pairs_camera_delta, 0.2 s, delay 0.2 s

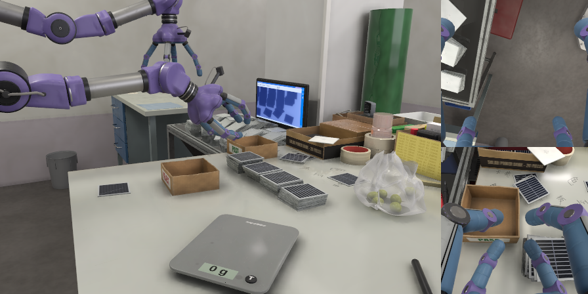R 53 -65 1169, 75 48 45, -4 71 -70, 49, tips 0 -35 179, 34 0 178, 0 34 179, -34 0 178. L -192 -292 1459, 0 96 26, -2 26 -96, 195, tips 0 110 179, 110 0 179, 0 -110 179, -110 0 179. Camera 361, 0 -96 -26

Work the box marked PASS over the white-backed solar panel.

R: position x=-34 y=+14 z=+58 rotation rx=-1.6 ry=-7.9 rz=+12.6 grip=-1 thumb thumb_x=+0 thumb_y=+0 thumb_z=+0 index index_x=+0 index_y=+0 index_z=+0 middle middle_x=+0 middle_y=+0 middle_z=+0 ring ring_x=+0 ring_y=+0 ring_z=+0 | L: position x=+0 y=+0 z=+0 rotation rx=-0.1 ry=+0.0 rz=-0.1
